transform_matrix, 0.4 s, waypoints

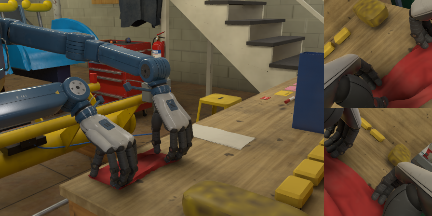R 655 -486 881, 5 -3 -100, 83 -56 6, 86, tips 14 -25 171, 30 81 178, 6 82 177, -18 83 173, -40 86 155. L 794 -334 890, -16 19 -97, -59 77 24, 34, tips 25 -48 177, 30 -102 178, 6 -103 177, -17 -105 172, -39 -108 155. Camera 681 -1382 1345, 10 96 -28, 99 -11 -1
right matrix: 0.560 0.826 0.055 0.655 0.828 -0.560 -0.027 -0.486 0.009 0.060 -0.998 0.881; gripper: 0.086; thumb: 0.014 -0.025 0.171; index: 0.030 0.081 0.178; middle: 0.006 0.082 0.177; ring: -0.018 0.083 0.173; little: -0.040 0.086 0.155
left matrix: -0.795 -0.585 -0.158 0.794 -0.606 0.773 0.188 -0.334 0.012 0.245 -0.970 0.890; gripper: 0.034; thumb: 0.025 -0.048 0.177; index: 0.030 -0.102 0.178; middle: 0.006 -0.103 0.177; ring: -0.017 -0.105 0.172; little: -0.039 -0.108 0.155

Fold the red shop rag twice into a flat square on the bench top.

right matrix: 0.560 0.827 0.053 0.654 0.828 -0.560 -0.026 -0.486 0.008 0.058 -0.998 0.876; index: 0.030 0.083 0.178; middle: 0.006 0.083 0.178
left matrix: -0.795 -0.585 -0.162 0.794 -0.607 0.769 0.198 -0.332 0.008 0.256 -0.967 0.885; gripper: 0.019; thumb: 0.027 -0.063 0.174; index: 0.030 -0.104 0.178; middle: 0.005 -0.104 0.178
